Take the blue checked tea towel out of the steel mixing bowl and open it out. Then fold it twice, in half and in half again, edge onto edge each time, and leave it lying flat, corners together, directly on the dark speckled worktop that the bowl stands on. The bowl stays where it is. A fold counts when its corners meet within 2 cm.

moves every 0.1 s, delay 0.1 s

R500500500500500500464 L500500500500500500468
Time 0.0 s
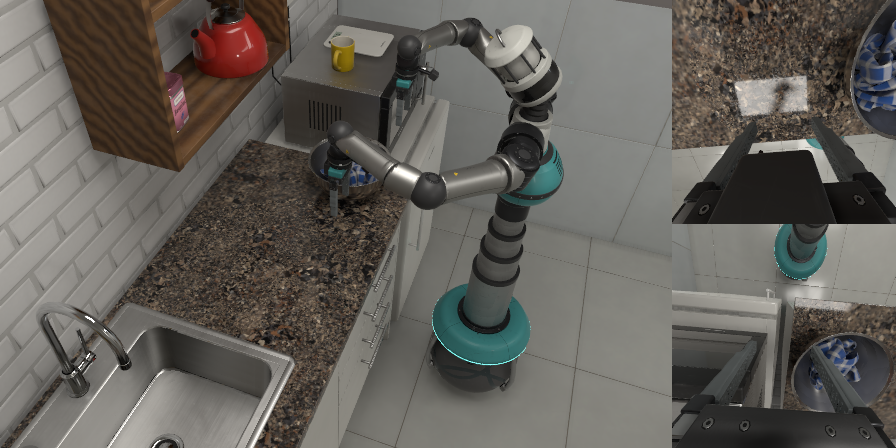C543 R556775664500600500465500406080e607725707 L505787575499600500536500593080e557737533

R492501497501499502500 L499493495499504504500
R479502491502498505500 L498482488498509509500
R471503487502498507500 L498475484498512512500
R469503486502498508500 L498474483497513513500
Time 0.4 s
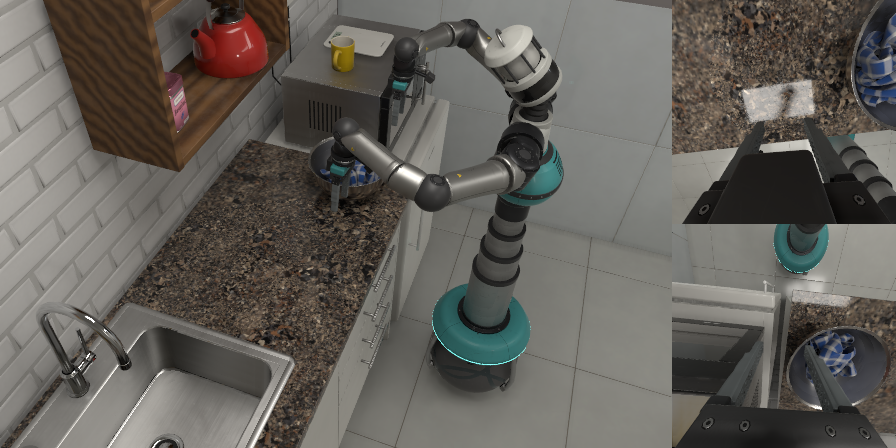C543 R548775661494600502467500406051e602725703 L505780571488599499545507589049e561736528

R469503487502498508500 L497474484497514514500
R469503487502498508500 L497473484497514514500
R469502486502497508500 L497473483497513513500
R469502487502497508500 L498473484497513513500
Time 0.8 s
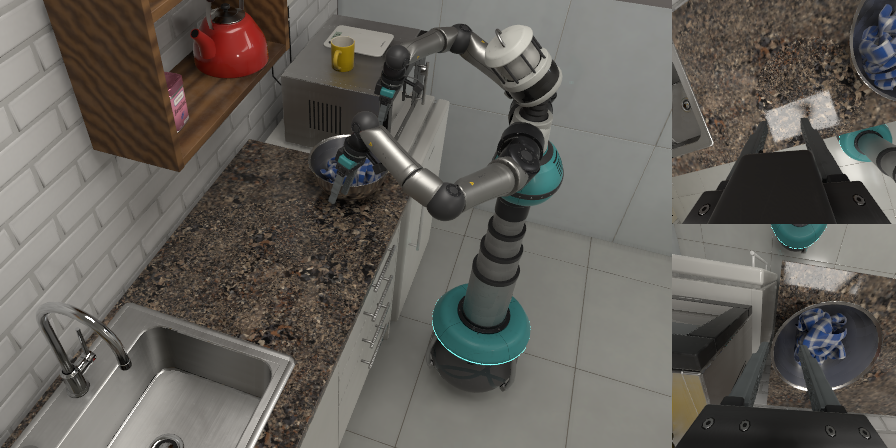C543 R535776655483598505470499405044e596725696 L504769564467595499560522577048e568735520

R469503487502498508500 L498473485497513513500
R470504487502498508500 L498474485497513513492
R472505488503498507500 L498475485496513513500
R474507490502498507500 L499476486495513514500
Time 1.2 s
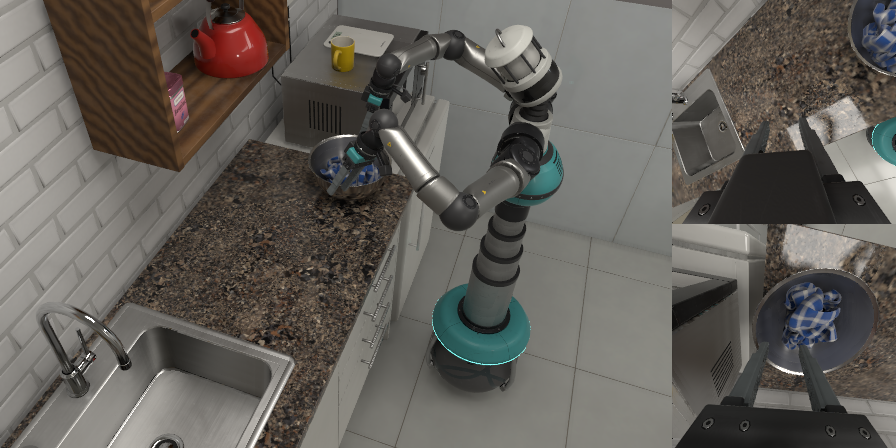C543 R522778649473596507473500404044e590727688 L503757557449586502568538563040e575737514

R477510490501498506500 L500477487493512514500
R481512491501499504500 L501478488491510513500
R482513492501499503500 L501479489490509513500
R483515493501499503500 L501480489490510513500
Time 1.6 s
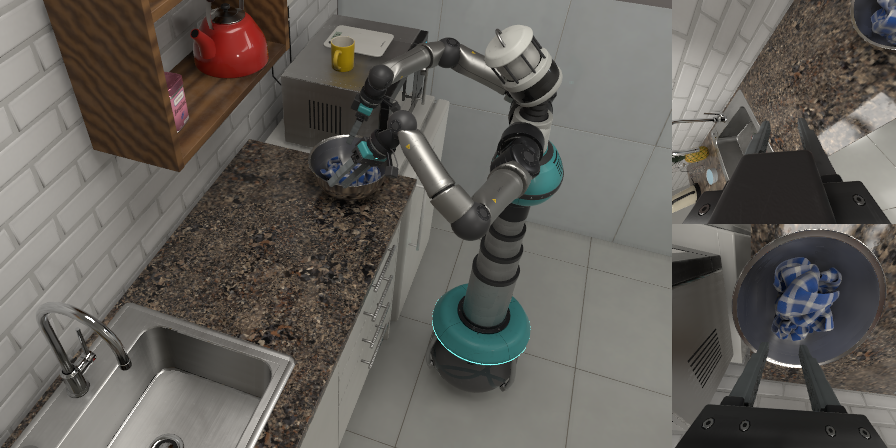C543 R513783645466594508475500403044e586730682 L503747552433574502566559546040e580740509

R485515494501499503500 L502481490490510513500
R485515493501499503500 L502481490490510513500
R484515493501499503500 L502480490490510513500
R484515493501499503500 L502480490491509513500
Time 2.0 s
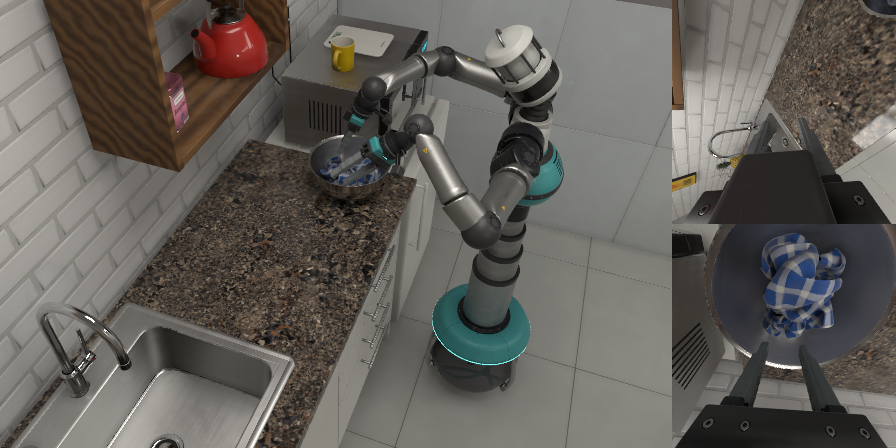C543 R506790642463592509477500403044e583734676 L504739547420560502559577525040e587743505

R485516493500499503500 L502480490491509514500
R485515493500499503500 L503480490490510513500
R489511495 L502485493492507510500
R495505498 L501493497497503505500
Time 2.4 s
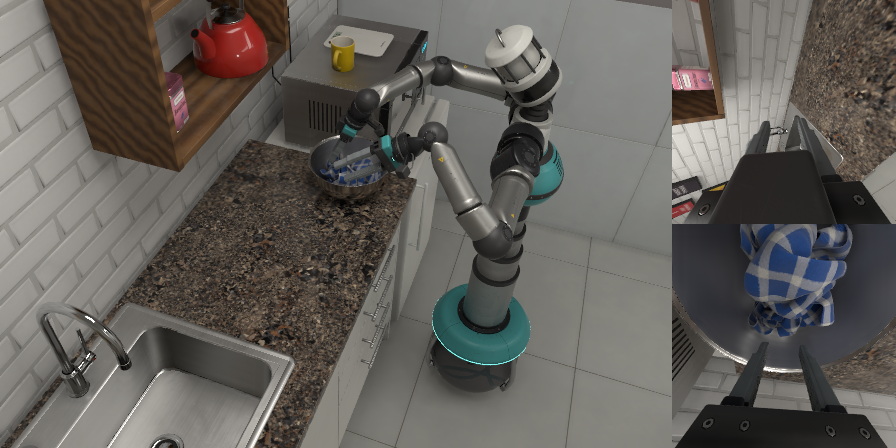C543 R500796639459591509478500402044e581739671 L506731543411545506545589507040e593747502

L500499500
hold
hold
hold
hold
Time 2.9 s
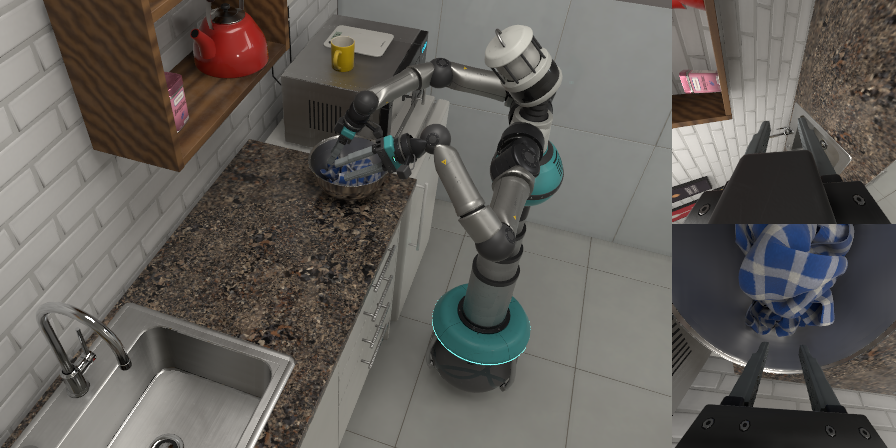C543 R500796640459591509478500402044e581739671 L506731543410544506544589507040e593748502

hold
L500501500
hold
hold
R499502500
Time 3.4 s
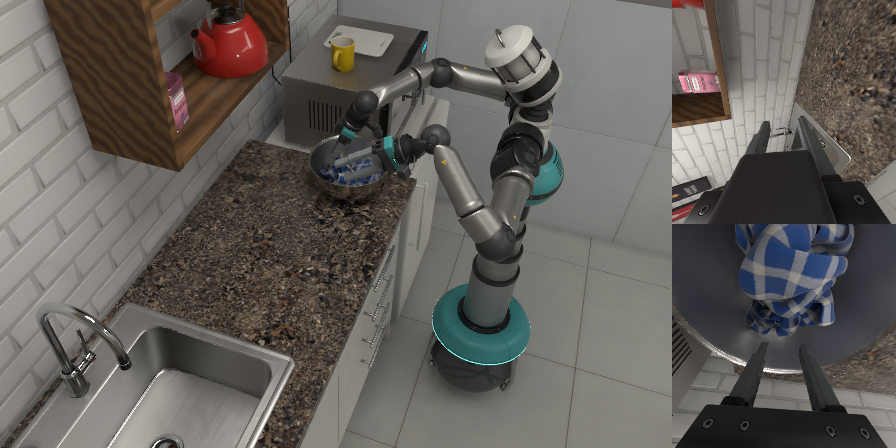C543 R500796640459591509478500402044e581739671 L506731543410544506544589507040e593748502

R495515502
R490529504
R488534505
R489530504
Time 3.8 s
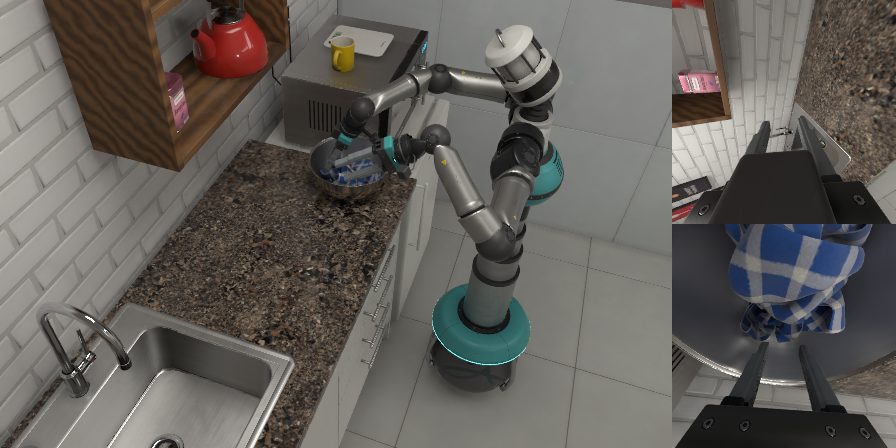C543 R496806641459591509478500402044e579745668 L505731543411544506545589507040e593748502

R491524503
R493517502501500501500
R496509501
R499503500
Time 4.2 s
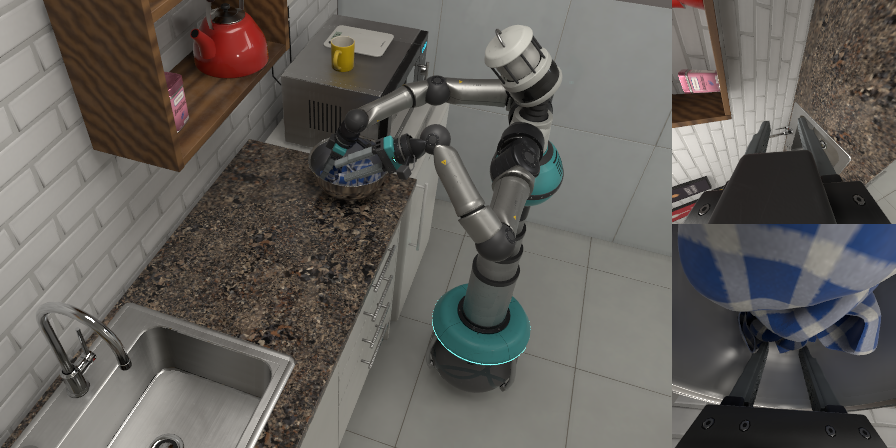C543 R493814642459591510478500402044e579751664 L505731543410544506545589507040e593748502

hold
R500500500500500500490
R500500500500500500490
R500500500500500500490
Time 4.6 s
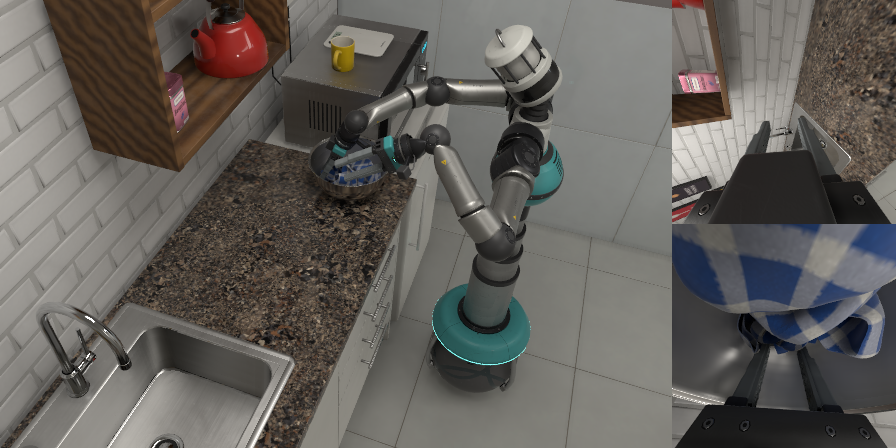C543 R493814642459591510478500402034e579751664 L506731543410544506544589507040e593748502

R500500500500500500490
R500500500500500500490
R500500500500500500490
R500500500500500500490
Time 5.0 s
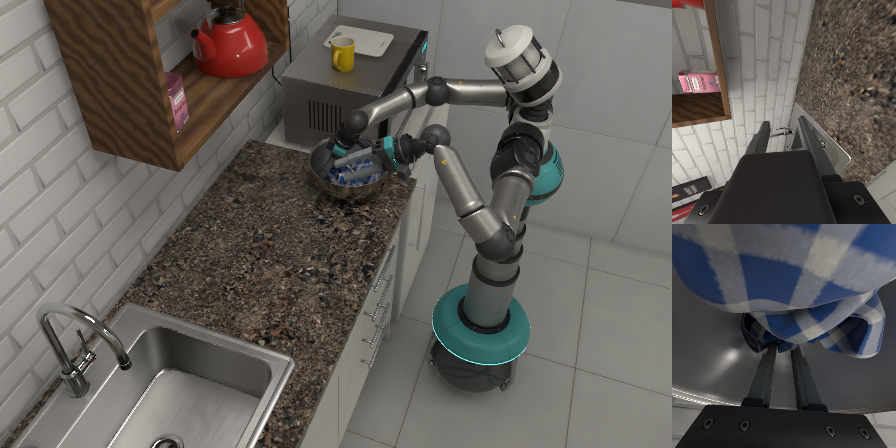C543 R493814642459591510478500402014e579751664 L506731543410544506544589507040e593748502

R500500500500500500493
R500500500500500500495
hold
hold
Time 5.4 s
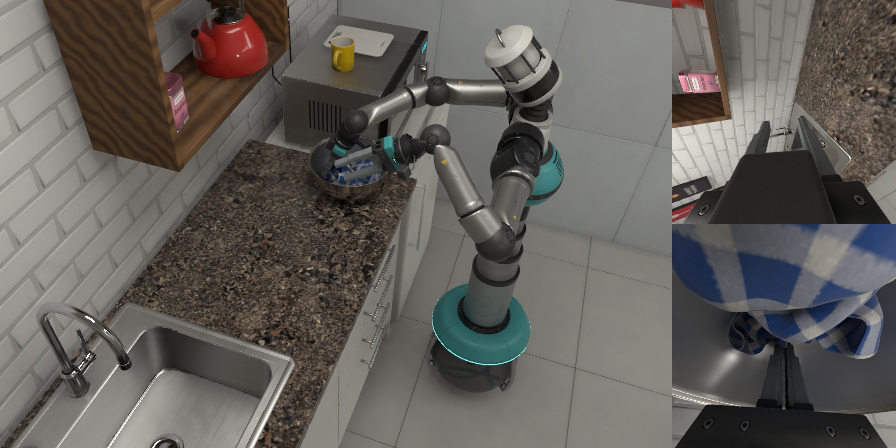C543 R493814642459591510478500402003e579751664 L506731543410544506544589507040e593748502

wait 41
R507483498 L501497497496504503500
R515466496 L503493494491507507500
R518459496 L506491494490508509500
R517460495 L506491494490507510500e512514497
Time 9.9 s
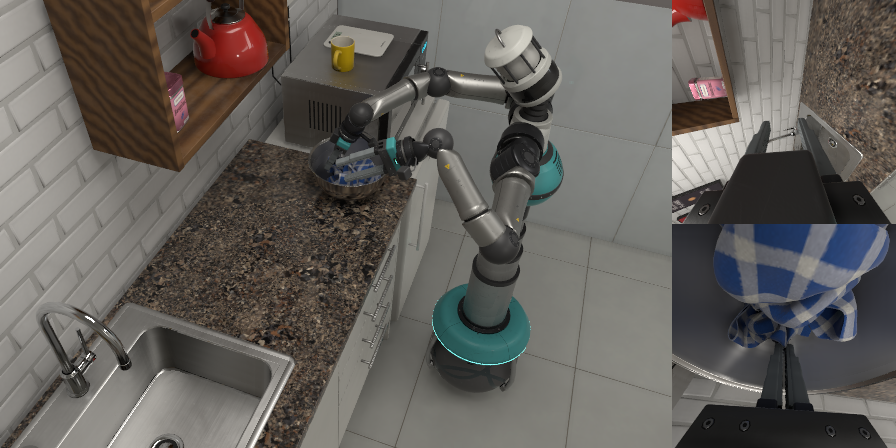C543 R498803641458590510478500402003e580743670 L507729542408538510537593494040e597750500

R513458493500499503500e508471513 L505491494489506510500e510514499
R511454490500497506500 L505491495487506510500
R507450489500495509500 L506490496487505510500
R505450487501494511500 L505491496487504510500
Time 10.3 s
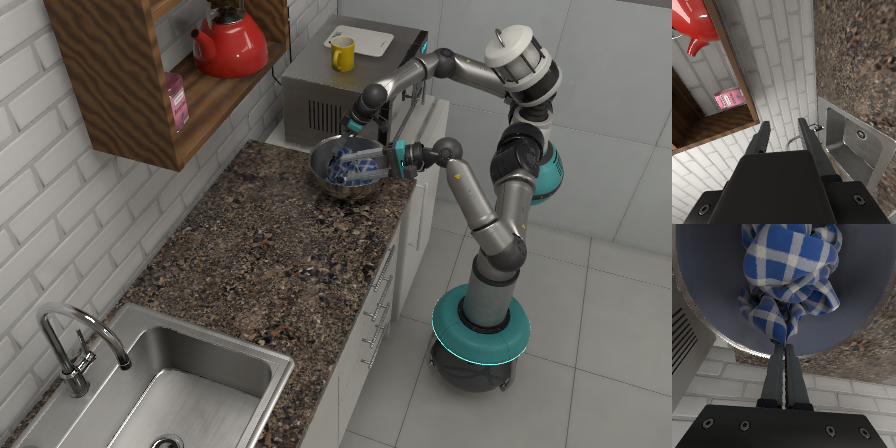C543 R503783637450586508482499402003e584730676 L509725539404525512522594474040e602756499

R503449485501494512500 L505489497487503510500
R503448485501494513500 L506489498486503511500
R503448486501494513500 L506489498486504511500
R503448485501493513500 L506490498487504510500
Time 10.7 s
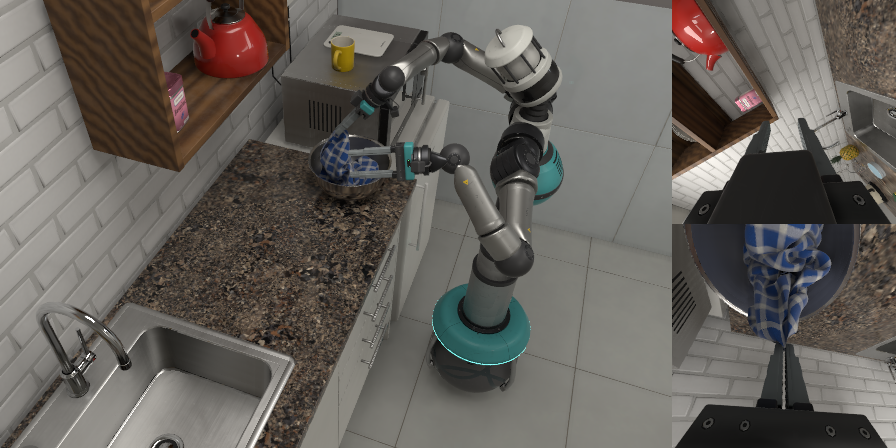C543 R504760631434575504491498400003e589720678 L512720538402512513505589454040e607759499

R503448485501493512500 L505490499487504510500
R503448486502494512500 L505490500486503511500e509509500
R503448485501494513500 L506490500486503511500e507510501
R503449483501494513500 L506490501487504511500
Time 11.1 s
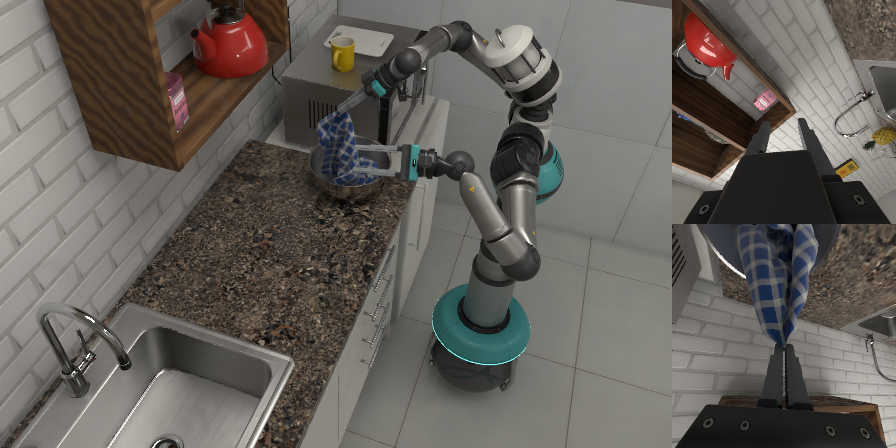C543 R506738624421561498502499400003e593712678 L514715538401500516489577437040e611763499

R502449483500493513500 L505491502487503510500
R501450480499492514500 L505492502488502510500
R500452479497492514500 L505492503489502509500
R499454476496491515500 L505492503490502509500
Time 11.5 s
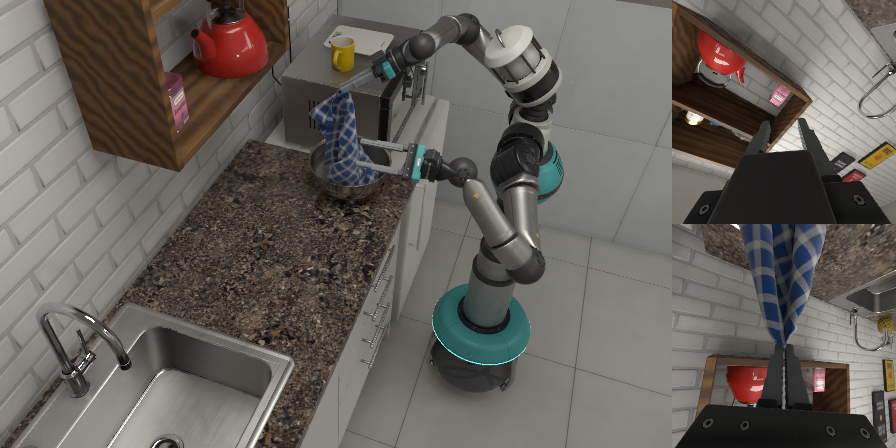C543 R506714614410542486514499401003e597706677 L517711539403488522475560424040e614765499

R498454475495491515500 L505492504490501509500
R498455474495491515500 L504493505490500509500
R498455474495491515500 L504493505490500509500e500504502
R498455474495490515500 L504493505490501508500
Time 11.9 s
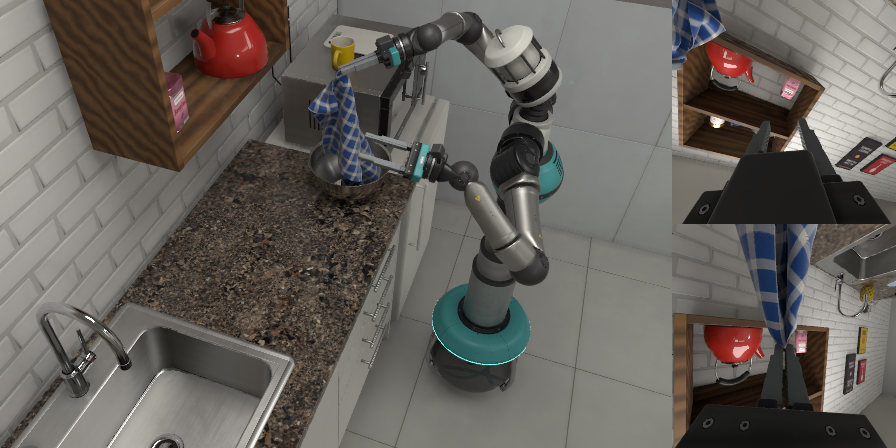C543 R505696605406522473526496404003e597705674 L518709541405480524469546417040e616766499

R498455474495490516500 L505493506490501509500
R499455475495491516500 L505494506490501509500
R500455474495491515500 L504493507490501509500
R500455475496491515500 L504493507490500509500
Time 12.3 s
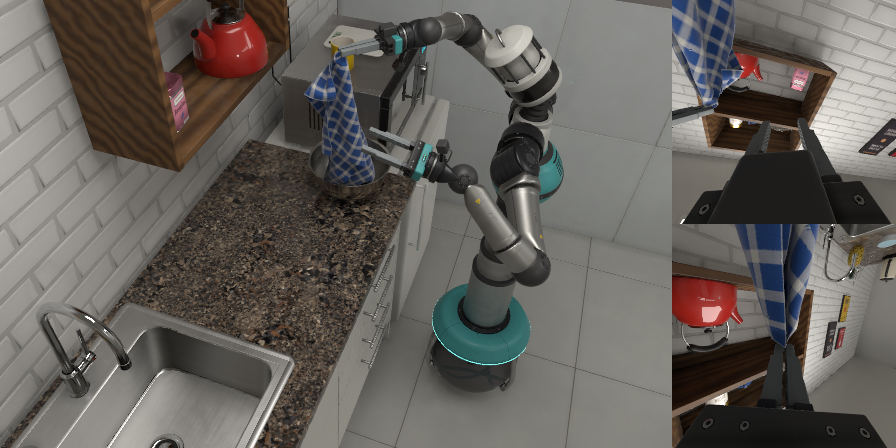C543 R505677593409499459541497409003e595704668 L520705544409471529463528411040e618767499

R500455475496490516500 L504494507490500508500
R500455475495490516500 L505494507490501508500e502500500
R500455475495491515500 L505494507490501509500
R500458477495492514500 L504494506491501509500
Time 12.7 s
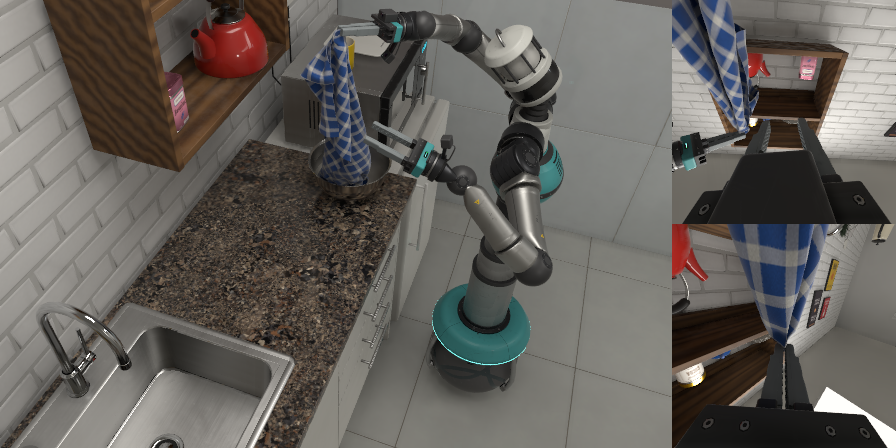C543 R505655581420473447555503416003e594704657 L523702547414464535460507409040e618767499

R501473486497495509500 L503496504494501505500
R500490496499498504500
hold
hold
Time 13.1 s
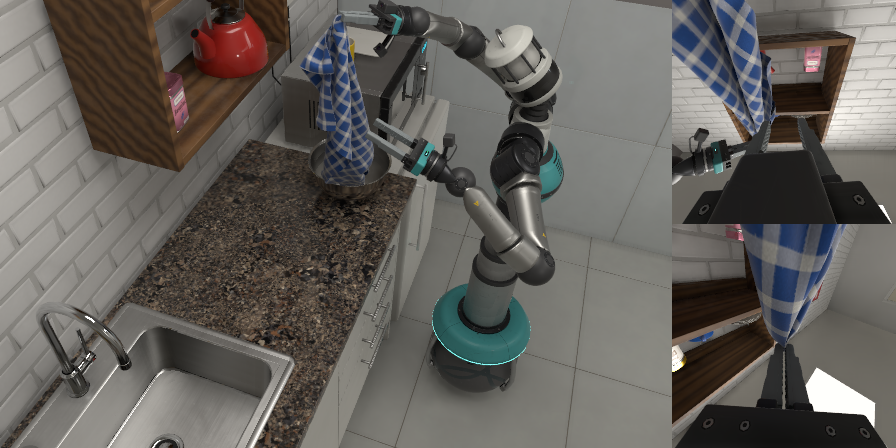C543 R505650579423468445557505418003e594704651 L523702548415463537459502409040e619765499

hold
hold
hold
hold
